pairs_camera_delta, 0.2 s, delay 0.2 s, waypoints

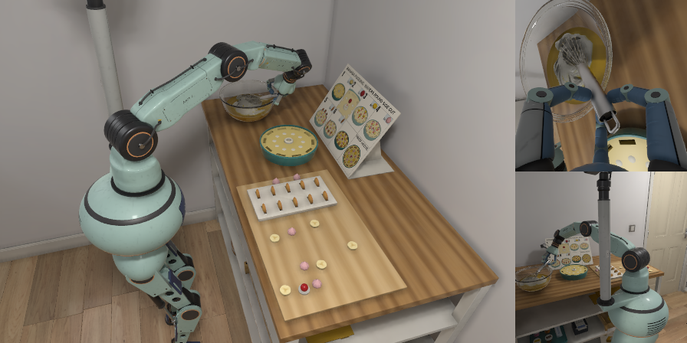R 77 -324 1638, -33 35 88, 70 72 -2, 23, tips 0 -23 132, 16 9 132, -15 9 132. Base. Camera 921, 0 -77 -63

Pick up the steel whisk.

position x=-33 y=-47 z=-14 rotation rx=-6.0 ry=+5.3 rz=-5.0 grip=-16 thumb thumb_x=+0 thumb_y=+6 thumb_z=-3 index index_x=-5 index_y=-3 index_z=-3 middle middle_x=+7 middle_y=-4 middle_z=-5 | base forward=+0 left=+0 turn_left=+0.0
